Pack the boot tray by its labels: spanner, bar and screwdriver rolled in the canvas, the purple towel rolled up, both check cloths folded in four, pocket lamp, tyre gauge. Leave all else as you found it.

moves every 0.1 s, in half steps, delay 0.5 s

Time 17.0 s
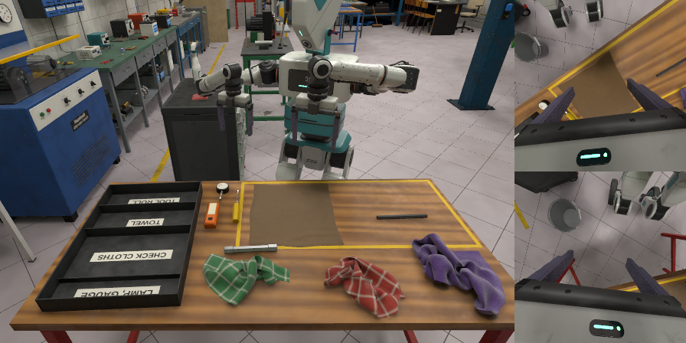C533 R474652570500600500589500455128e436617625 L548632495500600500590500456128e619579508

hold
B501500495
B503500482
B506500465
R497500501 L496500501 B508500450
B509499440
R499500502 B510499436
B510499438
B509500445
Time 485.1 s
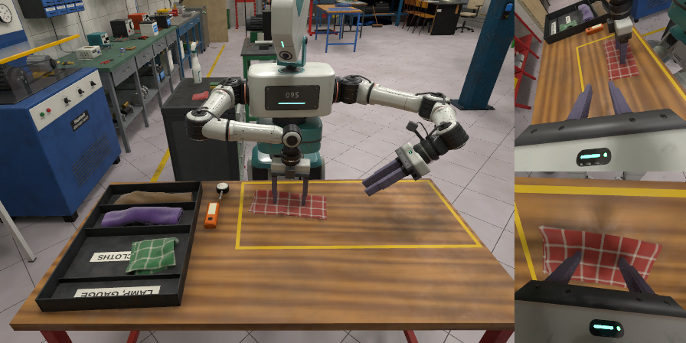C533 R525680477500600500599500485092e451606486 L578642445426567506515509598040e653606511

R499492502500502500500
R501490503
R501488503
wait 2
R500500500500500500487
hold
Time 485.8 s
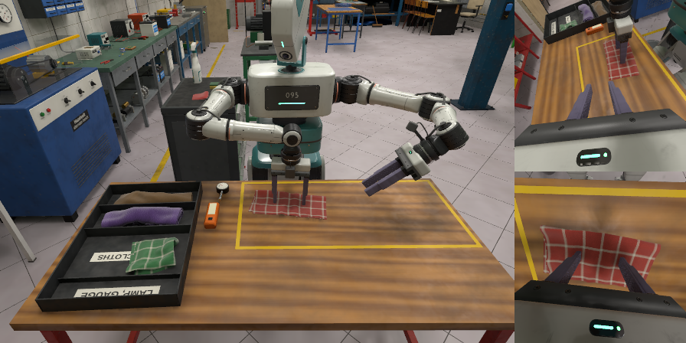C533 R525679477500600500599500484092e451605486 L578642445426567506515509598040e653606511

R498498499
hold
hold
hold
R500500500500500500488
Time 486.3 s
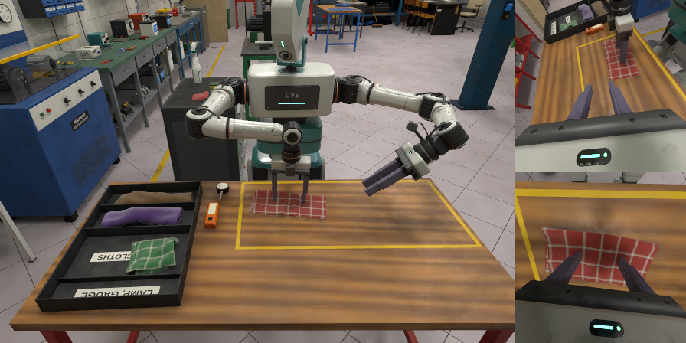C533 R525678478500600500599500484092e451605486 L578642445426567506515509598040e653606511

hold
R500500500500500500487
hold
hold
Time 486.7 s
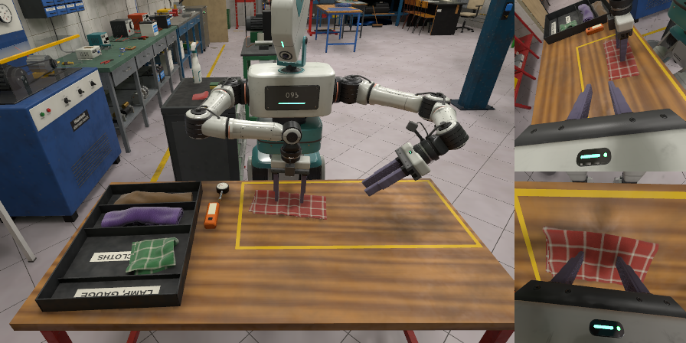C533 R525677478500600500599500484079e451604486 L578642445426567506515509598040e653606511

R500504500
R500510500
R500514500
R502512501
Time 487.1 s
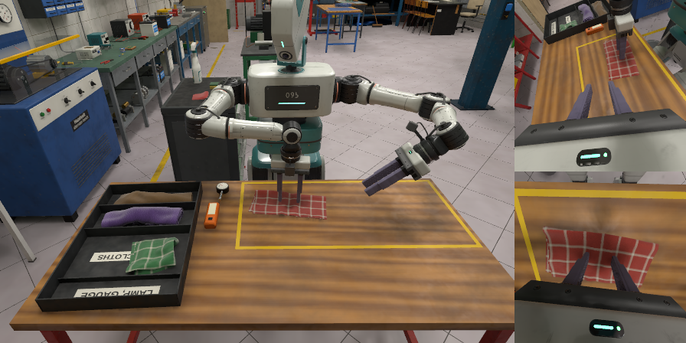C533 R525677478500600500599500484054e451604486 L578642445426567506515509598040e653606511

R500508500
hold
hold
R500502500
hold
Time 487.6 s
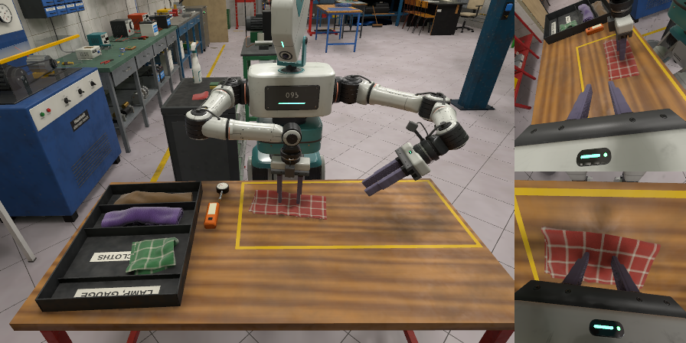C533 R525679478500600500599500484054e451605486 L578642445426567506515509598040e653606511

hold
R500504500
R500506500
R500506500500500500492
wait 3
R500504500500500500492
hold
R500506500
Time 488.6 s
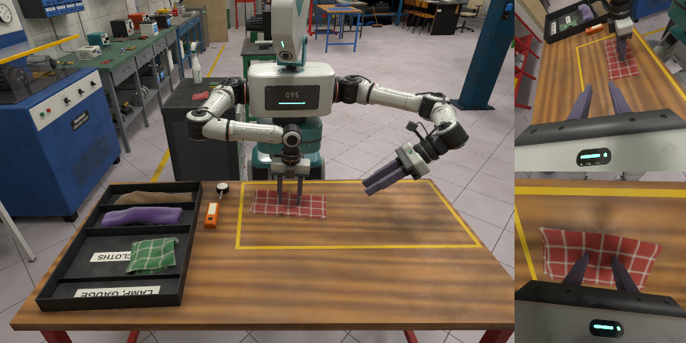C533 R525680478500600500599500484054e451606486 L578642445426567506515509598040e653606511

hold
R500506500500500500492
hold
hold
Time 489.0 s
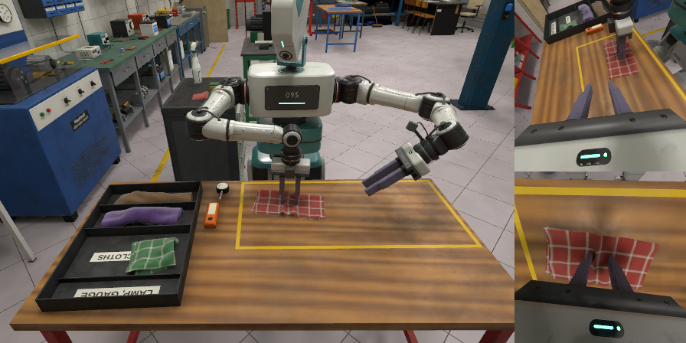C533 R525680478500600500599500484039e451606486 L578642445426567506515509598040e653606511

hold
R499504502500500500492
hold
R498506499
hold
R499506502502500501493
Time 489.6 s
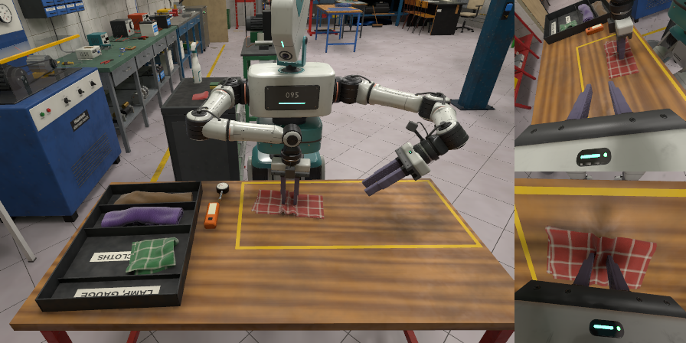C533 R525680478500600499599500484031e451606486 L578642445426567506515509598040e653606511

hold
R500506500500500500492
R499506502500500500492
R497506501500500500495
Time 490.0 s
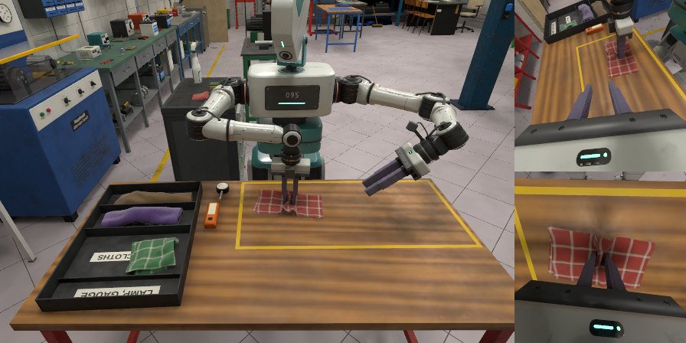C533 R525680478500600499599500484023e451606486 L578642445426567506515509598040e653606511

R498506499500500500495
R500506500500500500495
R500506500502500501495
R500506500502500501495
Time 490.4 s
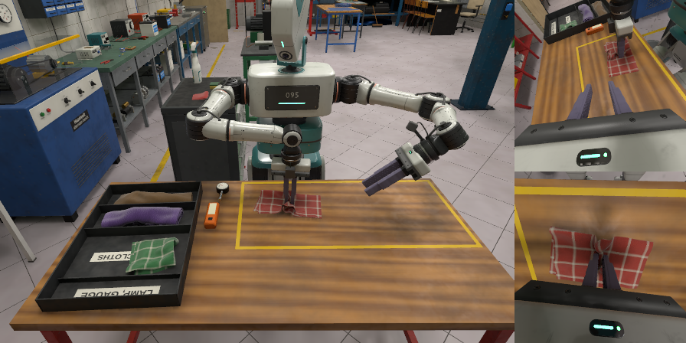C533 R525680478500600499599500484011e451606486 L578642445426567506515509598040e653606511

R500506500500500500500
hold
R500500500
R500494500
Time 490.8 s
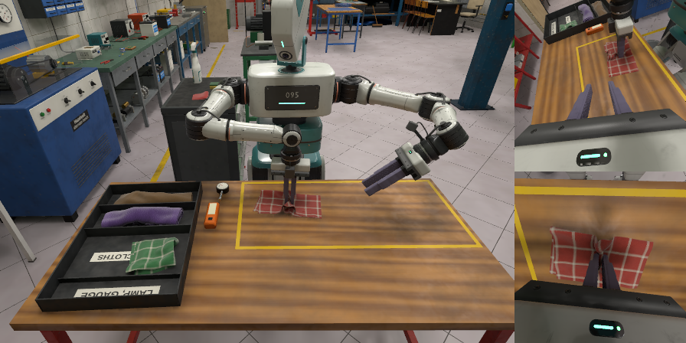C533 R525680478500600499599500484009e451606486 L578642445426567506515509598040e653606511

R500488500
R500480500
R500472500
R500466500
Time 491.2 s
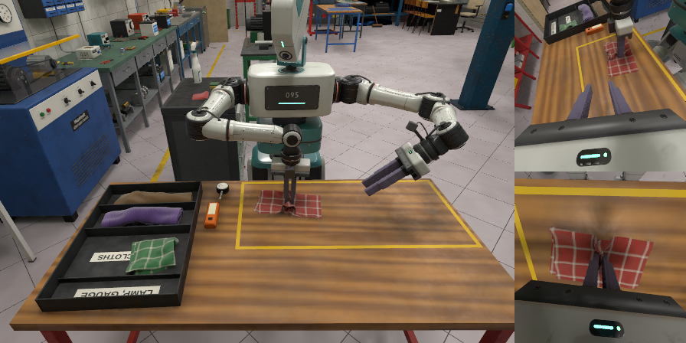C533 R525680478500600500599500484009e451606486 L578642445426567506515509598040e653606511

R500462500500500500490
R500460500
R500456500
R498456499
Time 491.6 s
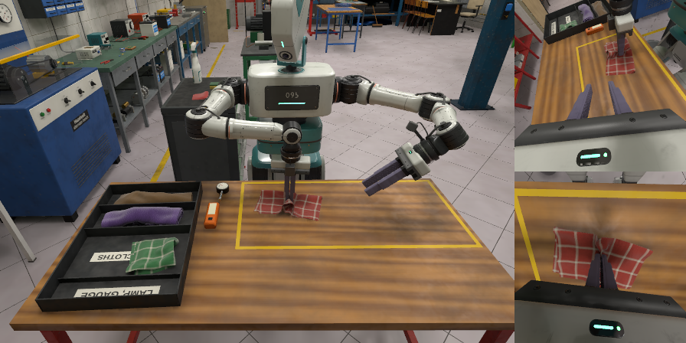C533 R525677478500600500599500484003e451605486 L578642445426567506515509598040e653606511

R497456497
R497458497
R499458497
R497458497
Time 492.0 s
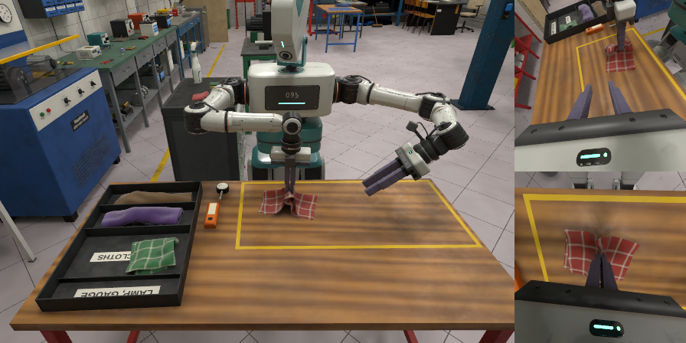C533 R525668478500600499599500484003e450600487 L578642445426567506515509598040e653606511

R494454494
R489450488
R488448485
R485450487
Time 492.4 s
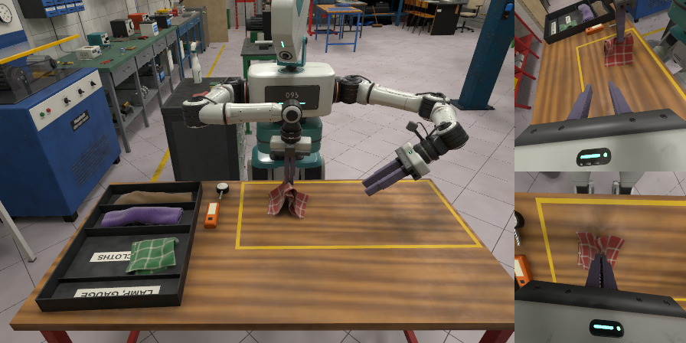C533 R524659477500600499599500484003e450596487 L578642445426567506515509598040e653606511

R484454486
R485464489
R490474492
R496486494
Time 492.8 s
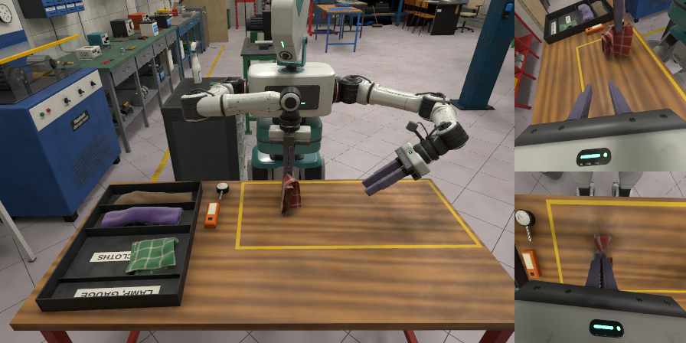C533 R523648475500600499599500484003e450591488 L578642445426567506515509598040e653606511

hold
hold
hold
R499500502
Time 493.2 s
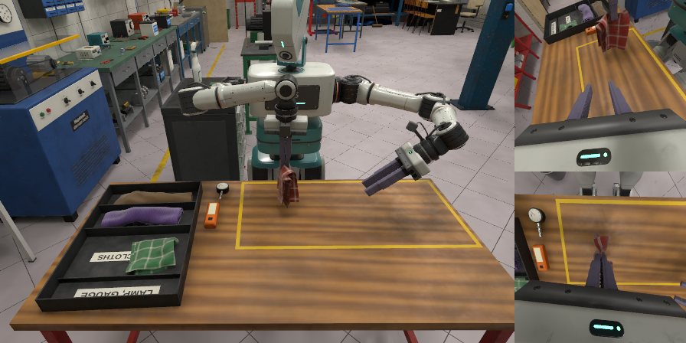C533 R519639473500600500599500484003e448587489 L578642445426567506515509598040e653606511

hold
hold
hold
hold
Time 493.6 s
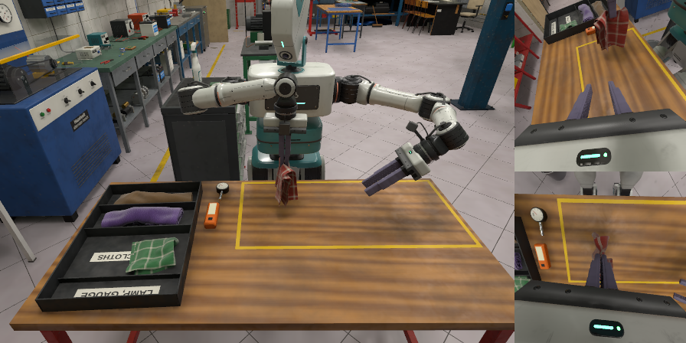C533 R519637472500600500599500484003e448586489 L578642445426567506515509598040e653606511

hold
hold
hold
hold
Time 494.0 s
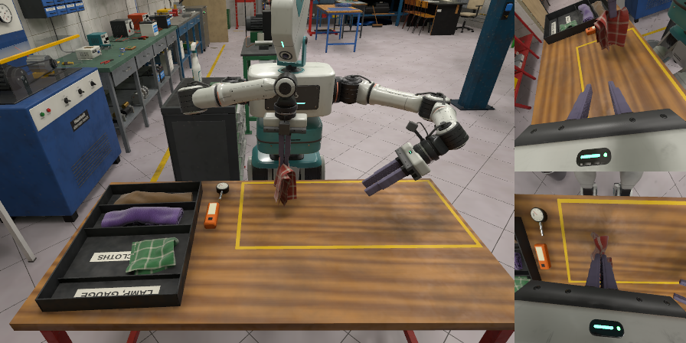C533 R519637472500600500599500484003e448586489 L578642445426567506515509598040e653606511

hold
hold
hold
hold
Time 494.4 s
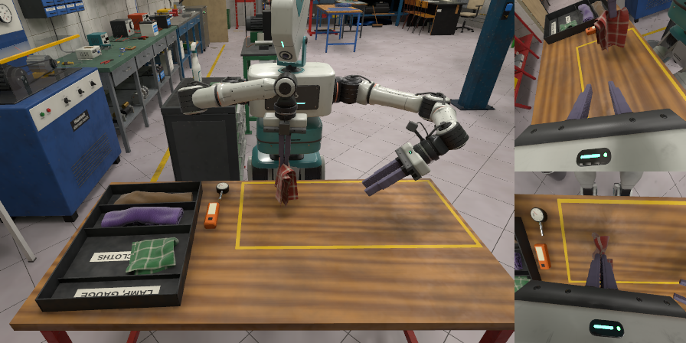C533 R519637472500600500599500484003e448586489 L578642445426567506515509598040e653606511

hold
hold
hold
hold
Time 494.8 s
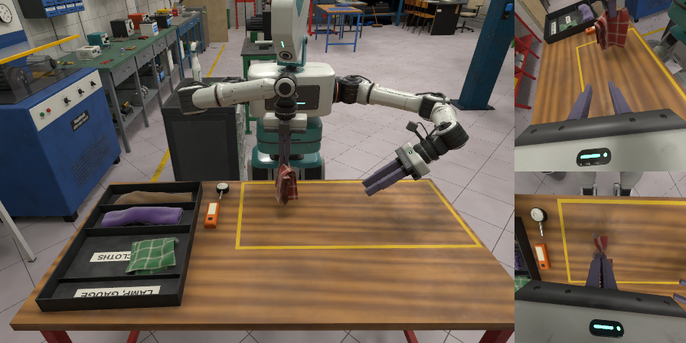C533 R519637472500600500599500484003e448586489 L578642445426567506515509598040e653606511

hold
hold
hold
hold
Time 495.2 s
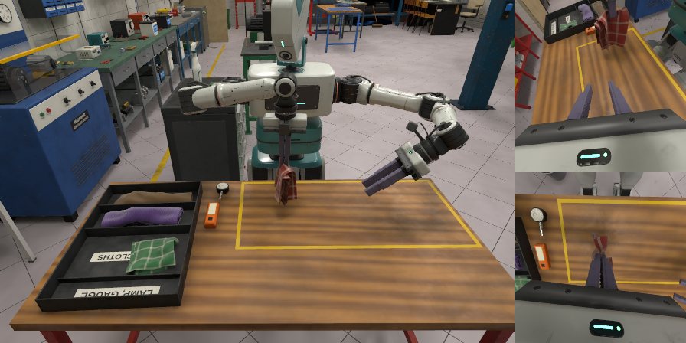C533 R519637472500600500599500484003e448586489 L578642445426567506515509598040e653606511

hold
hold
R494498494500510500500
R485494489497520501500
R476492484497524501500
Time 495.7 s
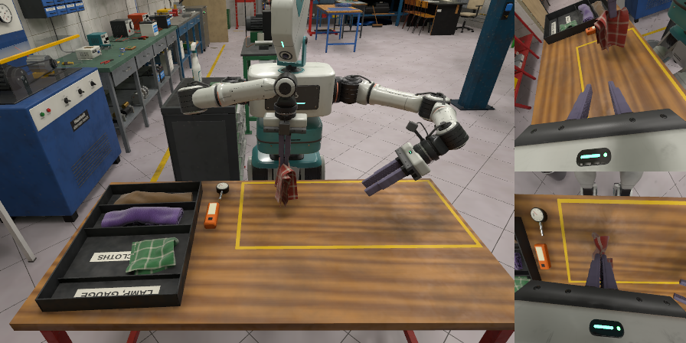C533 R519637472500600500599500484003e448586489 L578642445426567506515509598040e653606511

R471490480497526501500
R466488476497530501500
R462486475497530501500
R458486473497530501500
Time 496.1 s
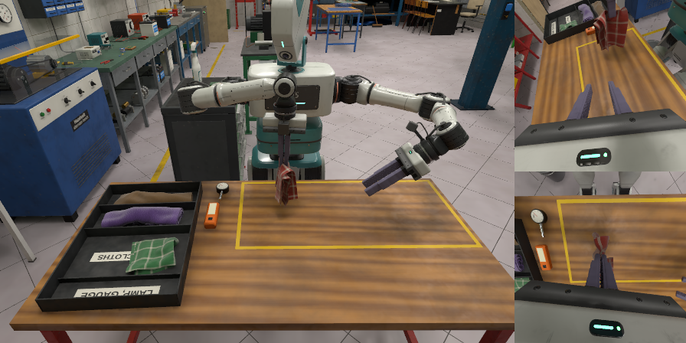C533 R518637472500600499598500479003e447586490 L578642445426567506515509598040e653606511

R457486471495532503500e478484516
R455486470495534503500e477474520
R451488471497534501500e476472521
R451490471497532501500e477482518
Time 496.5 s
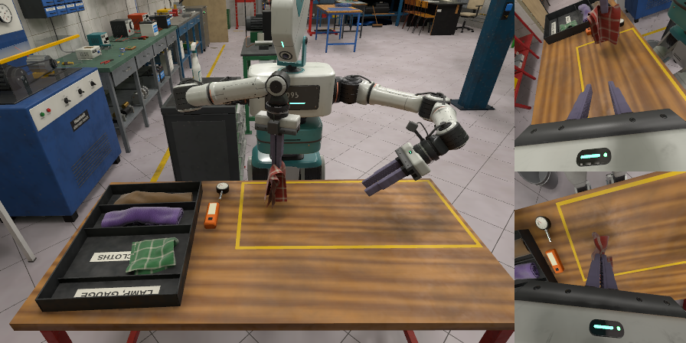C533 R511635467499600498591500459003e444584491 L578642445426567506515509598040e653606511

R453494471496532501500e478494514
R450498473495534503500
R448498474496534501500
R444498473494534500500
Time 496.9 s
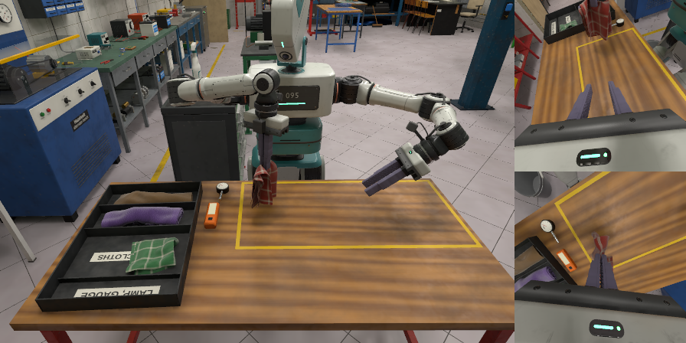C533 R502632461497600496578500438003e438581495 L578642445426567506515509598040e653606511

R442498470494534500500
R439496469494534500500
R435496468494536500500
R432498471494536500500
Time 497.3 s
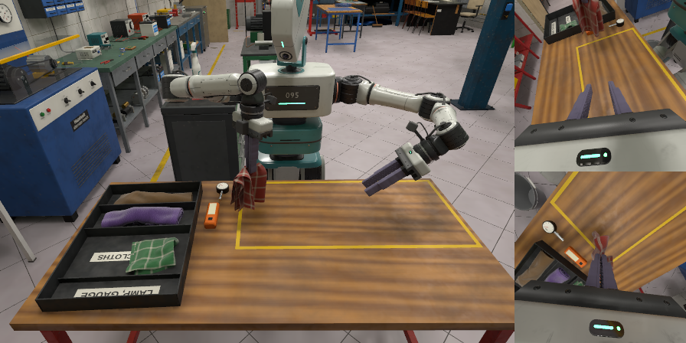C533 R491631455495600494560499420003e433579498 L578642445426567506515509598040e653606511

R429498472496536501500
R430498470494536500500
R430500470494536500500
R430500470494536500500
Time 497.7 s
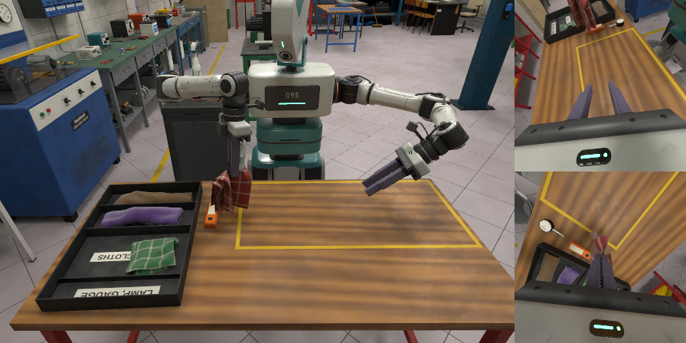C533 R478630448493599491538494408003e428580502 L578642445426567506515509598040e653606511

R431500473494534498500e487498513
R432500477494534498500
R431500479492536497500
R429500478492536499500
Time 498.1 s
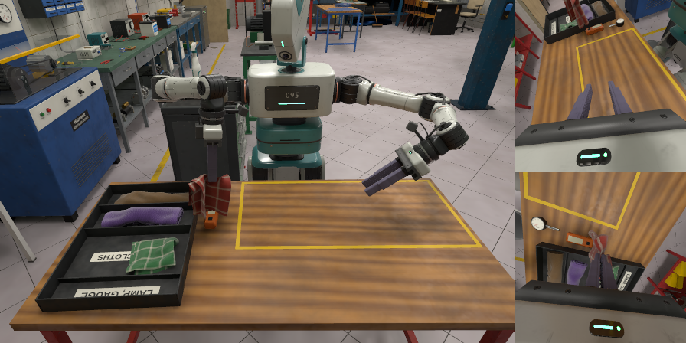C533 R463630441491599489511490401003e423581505 L578642445426567506515509598040e653606511

R427502480492536499500
R427502480492534497500
R427502480491534497500
R429502480492536497500
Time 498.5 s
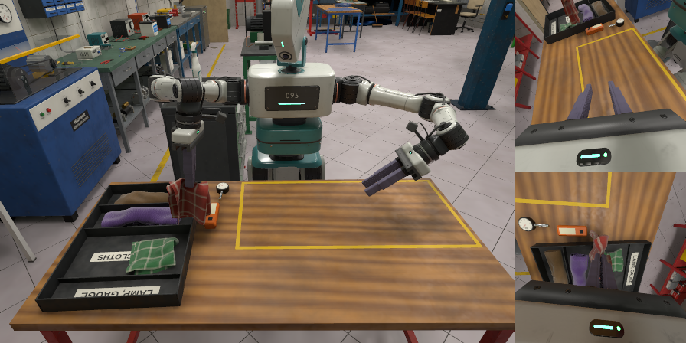C533 R447630436490599488484487402003e420581507 L578642445426567506515509598040e653606511

R429504480492536499500
R432506483492534499500
R433506486492534497500
R439506488492534497500
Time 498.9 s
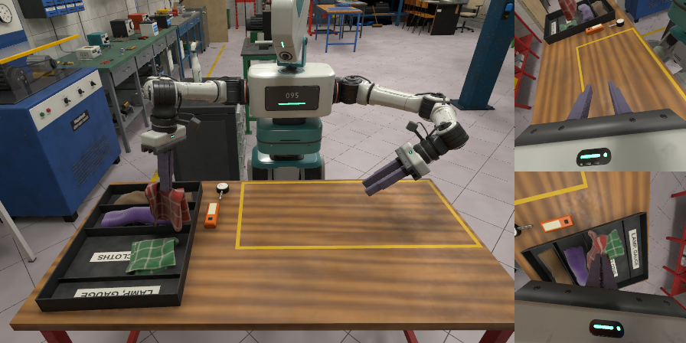C533 R431630431488598485458482411003e417583510 L578642445426567506515509598040e653606511

R446506490492534497500
R449508494492532497500
R449508494491532497500
R451510494491532497500
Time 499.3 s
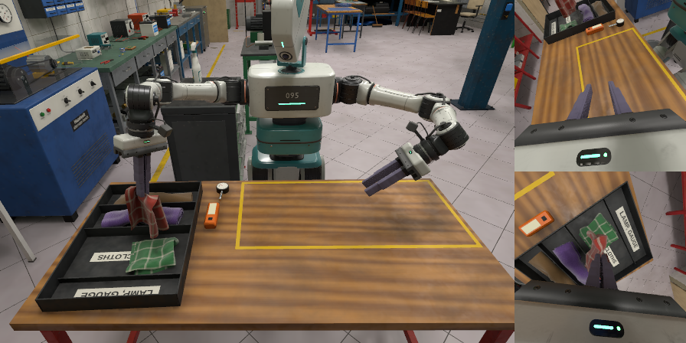C533 R418631427486598484438479425003e416584510 L578642445426567506515509598040e653606511

R451512494491532497500
R452512492491534497500
R452512492491534495500
R456514494491532495500
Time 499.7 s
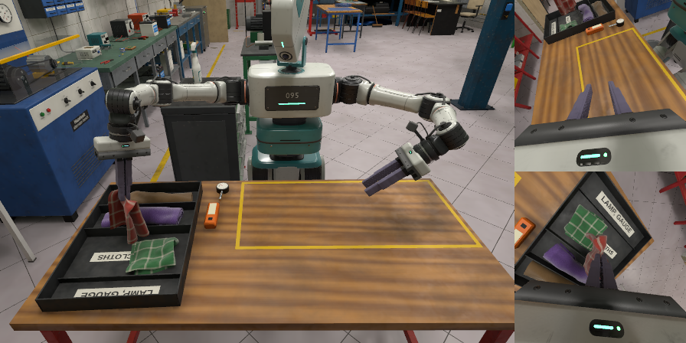C533 R404633425484597482419477447003e416586510 L578642445426567506515509598040e653606511

R457514496491530497500
R459514497491530497500
R461514496491530495500
R470512494491528497500
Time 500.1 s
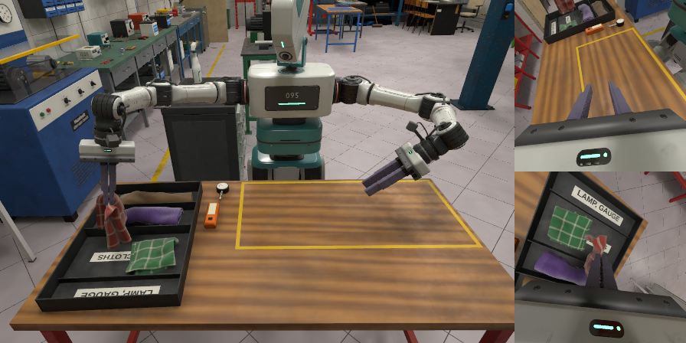C533 R393636423483596479407477471003e415587510 L578642445426567506515509598040e653606511

R476510496492524497500
R479508499494522498500
R486504497495520496500
R492502497496512499500
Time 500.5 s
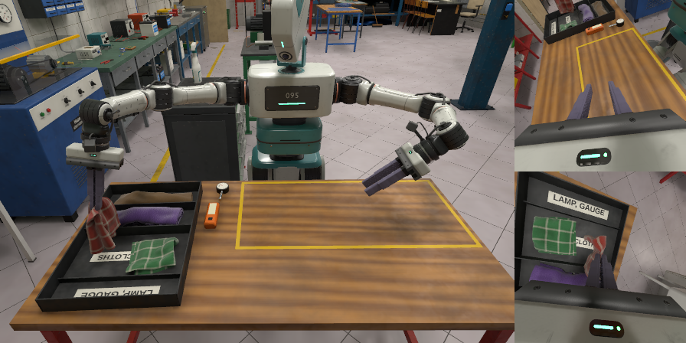C533 R383639422481596477402480495003e416589509 L578642445426567506515509598040e653606511

hold
hold
hold
hold
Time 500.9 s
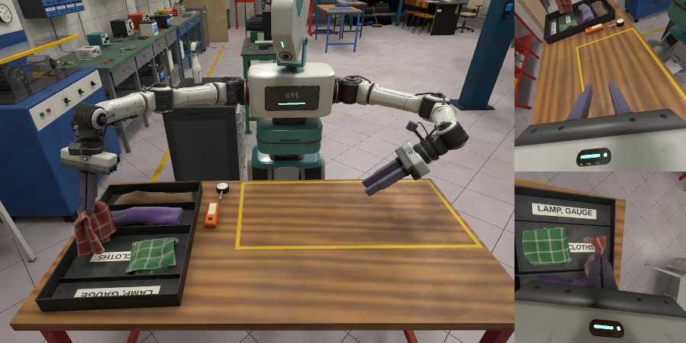C533 R378641421479595476403482514003e416591508 L578642445426567506515509598040e653606511

hold
hold
hold
hold
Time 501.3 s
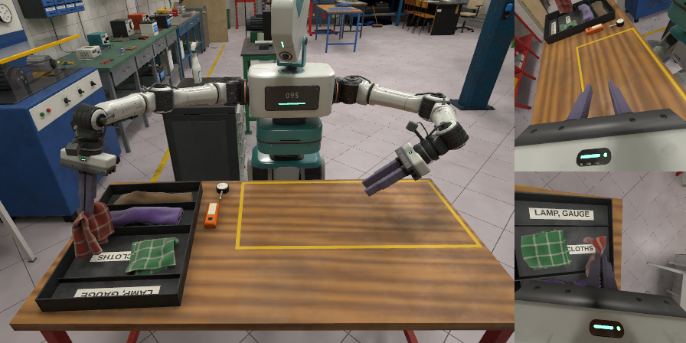C533 R378641421479595475403483517003e416591508 L578642445426567506515509598040e653606511

hold
hold
hold
hold
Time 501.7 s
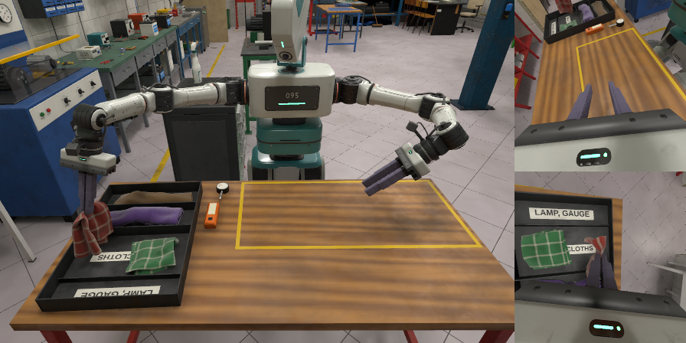C533 R378641421479595475403483517003e416591508 L578642445426567506515509598040e653606511

hold
hold
hold
hold
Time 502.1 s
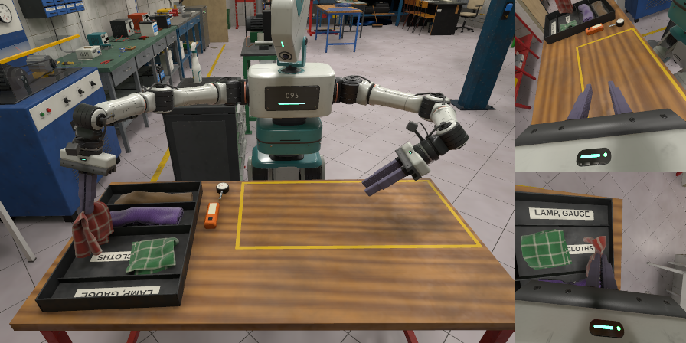C533 R378641421479595475403483517003e416591508 L578642445426567506515509598040e653606511

hold
R489500501498506499500
R478498501496514499500
R470498501496516499500
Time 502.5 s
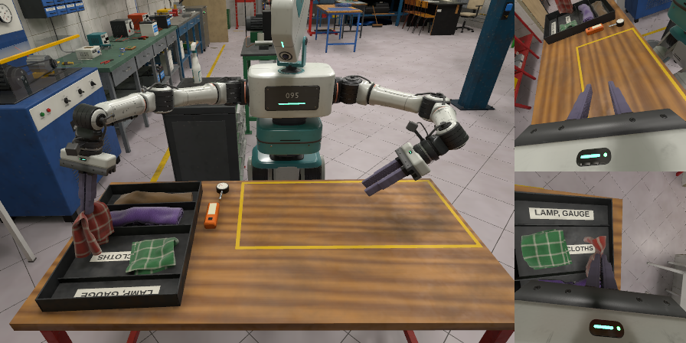C533 R378641421479595475403483517003e416591508 L578642445426567506515509598040e653606511

R468498500496516501500
R473500499496516501500
R479500499496514501500
R492506497501508503500
R501512498506502506500
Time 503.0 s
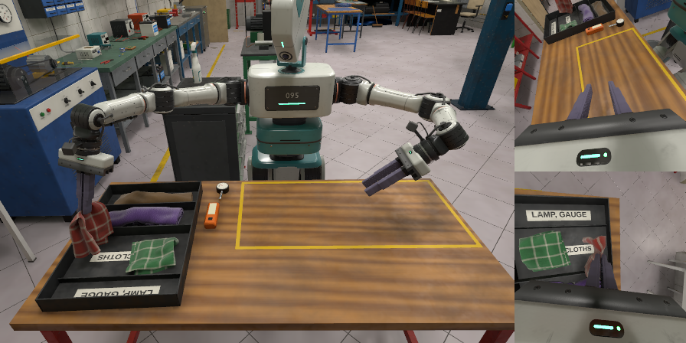C533 R375641421478594475404484522003e417591507 L578642445426567506515509598040e653606511

R510520495508500507500
R516526495508500507500
R520530496509500505500
R520534498507498504500
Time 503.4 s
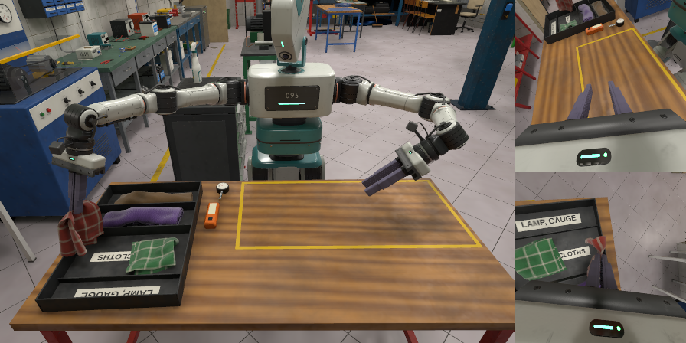C533 R370641421476594475407485532003e420591504 L578642445426567506515509598040e653606511

R522532497507498504500
R520528496507500504500
R523522495507498504500
R524516497506496506500
